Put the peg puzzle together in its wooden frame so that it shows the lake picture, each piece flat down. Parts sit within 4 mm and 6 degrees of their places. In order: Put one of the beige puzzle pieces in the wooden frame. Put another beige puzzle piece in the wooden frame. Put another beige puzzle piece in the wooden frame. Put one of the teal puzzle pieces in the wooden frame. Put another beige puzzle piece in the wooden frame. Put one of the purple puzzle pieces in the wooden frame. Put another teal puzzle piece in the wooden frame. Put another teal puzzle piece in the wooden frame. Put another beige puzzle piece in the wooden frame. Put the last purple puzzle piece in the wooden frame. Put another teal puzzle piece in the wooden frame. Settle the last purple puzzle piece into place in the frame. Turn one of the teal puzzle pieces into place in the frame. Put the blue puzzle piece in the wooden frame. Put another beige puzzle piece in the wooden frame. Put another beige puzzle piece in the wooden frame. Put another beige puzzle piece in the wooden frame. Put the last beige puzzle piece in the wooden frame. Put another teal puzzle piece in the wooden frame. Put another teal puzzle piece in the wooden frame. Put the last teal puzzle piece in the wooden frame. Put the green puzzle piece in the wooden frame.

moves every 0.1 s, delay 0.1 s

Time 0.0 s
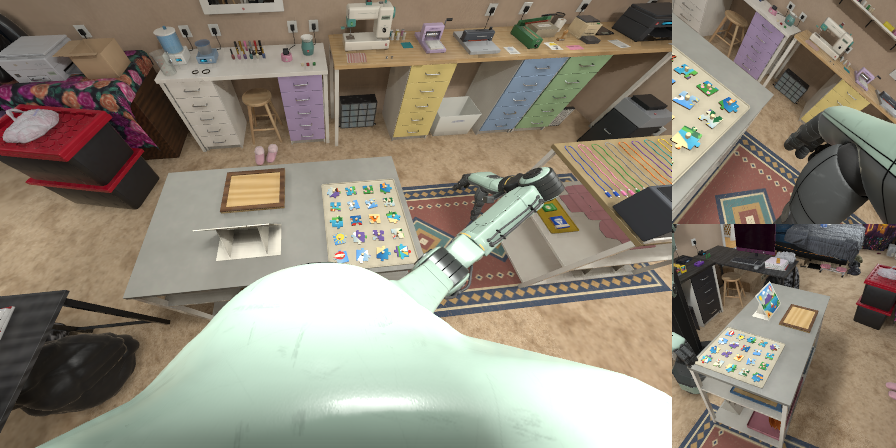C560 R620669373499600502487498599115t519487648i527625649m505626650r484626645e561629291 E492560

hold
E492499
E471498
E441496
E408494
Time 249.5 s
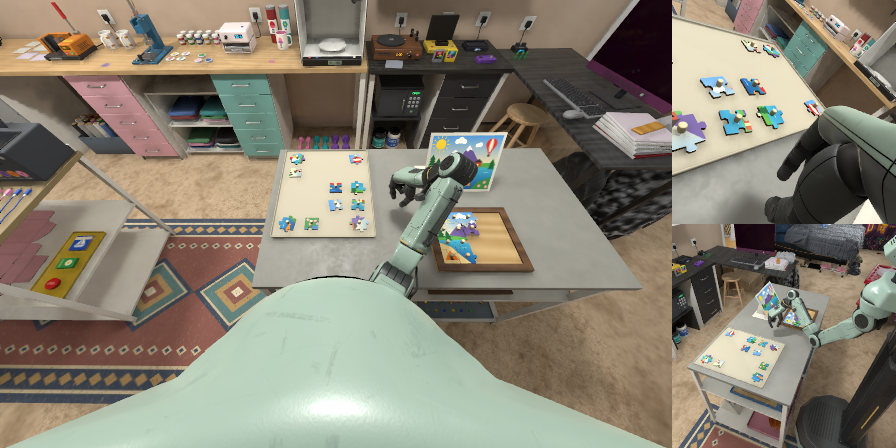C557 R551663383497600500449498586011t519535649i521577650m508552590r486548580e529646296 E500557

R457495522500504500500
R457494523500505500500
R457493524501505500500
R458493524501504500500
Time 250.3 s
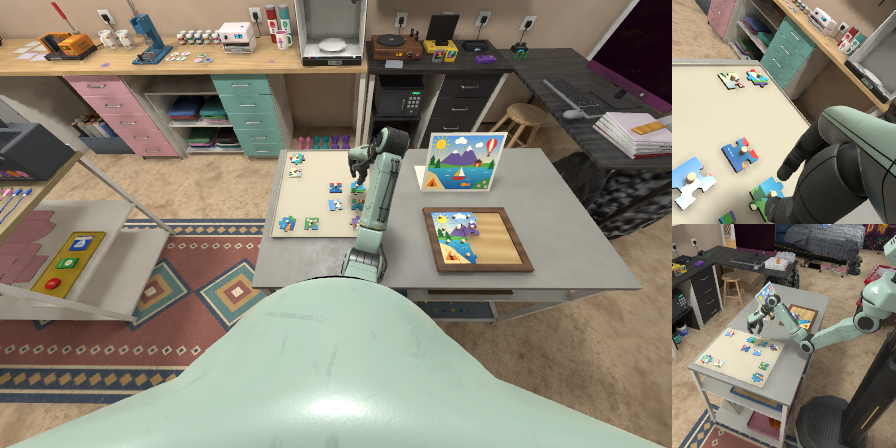C557 R515656405497600501461498592011t519535649i521577650m508552590r486548580e511643307 E500557

R461490528500504499500
R461490528501504499500
R462489529501504500500
R463489529501504500500
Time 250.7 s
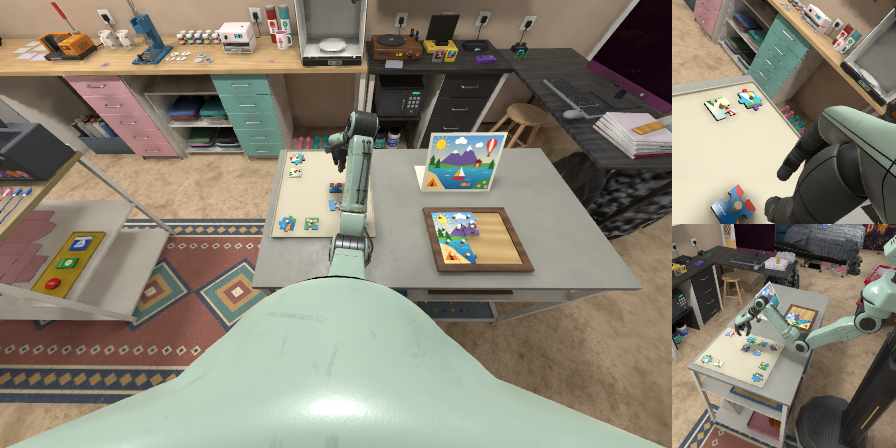C557 R498651417498600500466499594011t519535649i521577650m508552590r486548580e503636316 E500557

R463489530501504500500
R463489530501505499500
R464488530501505499500
R465488531501504500500
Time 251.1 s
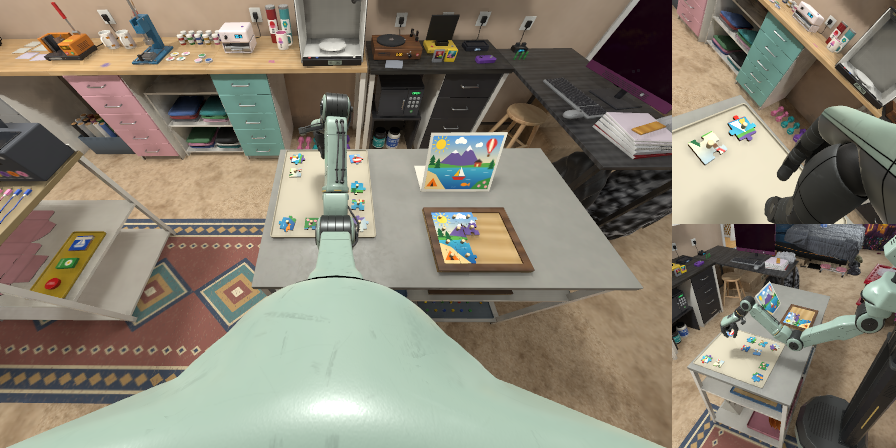C557 R482645430499600500473500596011t519535649i521577650m508552590r486548580e493626325 E500557

R465487532502504500500
R466487532502504500500
R468487531501504499500
R472488528501503499500
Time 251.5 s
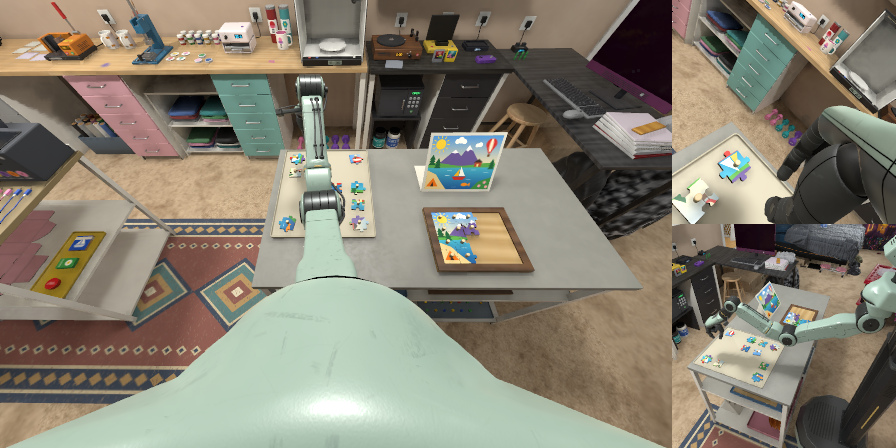C557 R468639444499600500479499598011t519535649i521577650m508552590r486548580e484610334 E500557

R476490524502503500500
R482492520502503500500
R485494516501502500500
R489496513
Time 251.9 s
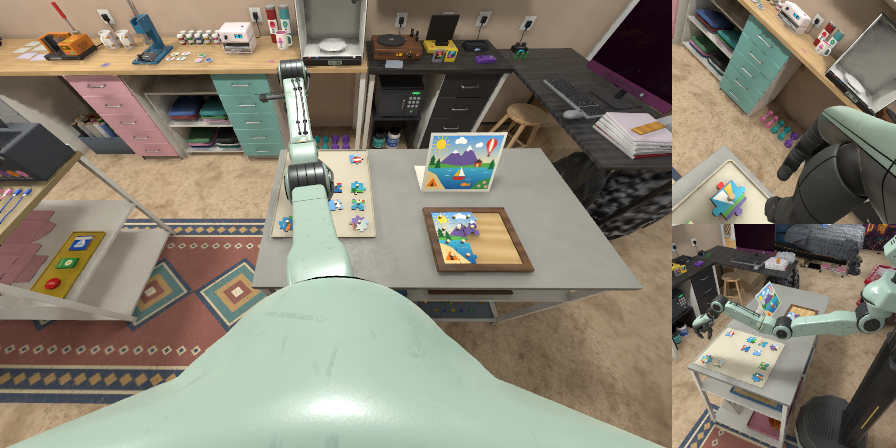C557 R459635452500600501482499598011t519535649i521577650m508552590r486548580e479596340 E500557

R492497510501501500500
R494498508
R494499507501501500500
R495499506
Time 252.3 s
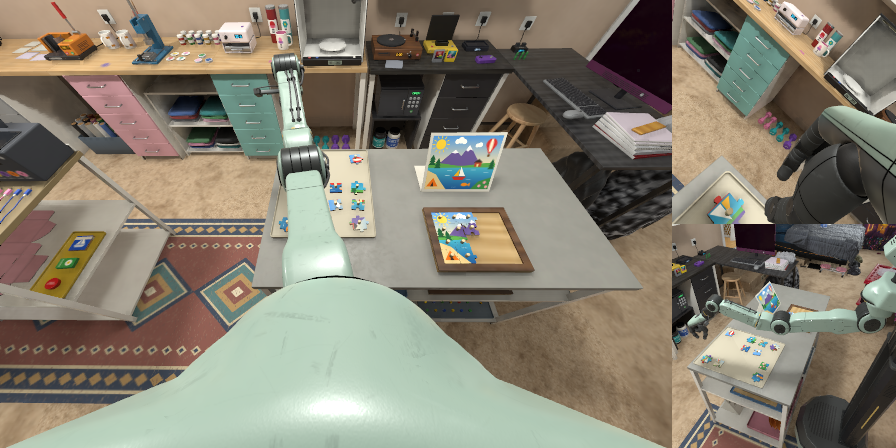C557 R456634456500600502484498599011t519535649i521577650m508552590r486548580e477588342 E500557

R496500505
R497500504
hold
hold
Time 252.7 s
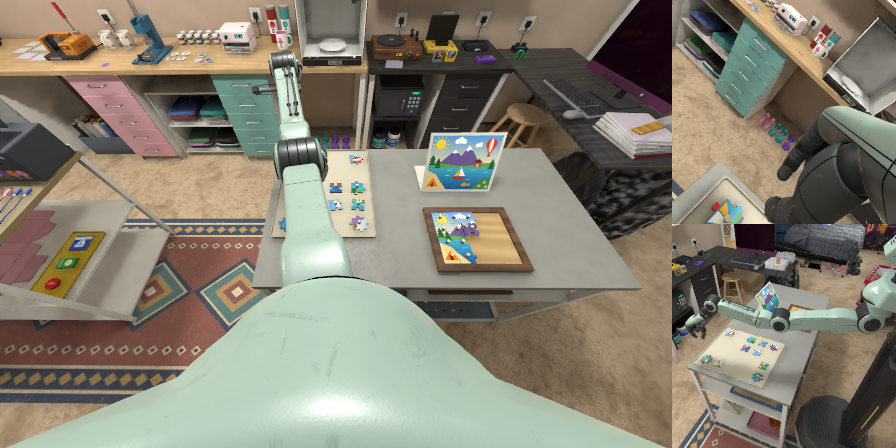C557 R455633457500600502484498599011t519535649i521577650m508552590r486548580e476585342 E500557

hold
hold
R499502502
R499503503
hold
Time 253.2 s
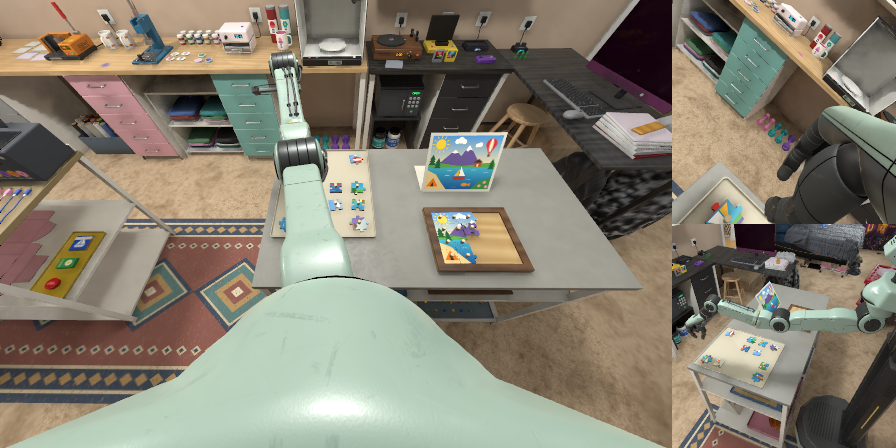C557 R455633457500600502484498599011t519535649i521577650m508552590r486548580e476585342 E500557

hold
R499501501
hold
R499503501
